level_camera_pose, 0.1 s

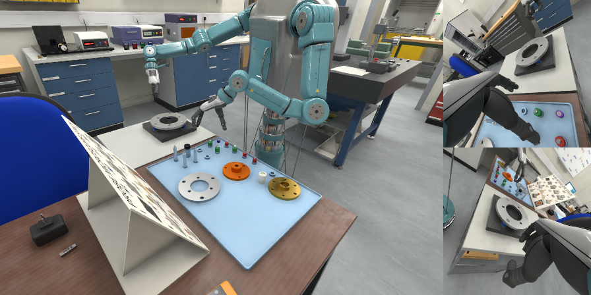R -328 412 1142, 0 100 1, 20 1 -98, 30, tips 16 16 107, 16 78 107, 6 44 74. L -35 411 810, 0 100 0, 99 0 -13, 96, tips 15 12 123, 24 -102 126, 6 -106 125. Base. Camera 514, 2 53 85, 100 -3 0
R418603535500600501520501402030t500500500i500500500m500500500 L491603452500600500599500487096t500500500i500500500m500500500 B500500500

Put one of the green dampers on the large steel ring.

Rt499499500i499500500m500500499 Li500496499
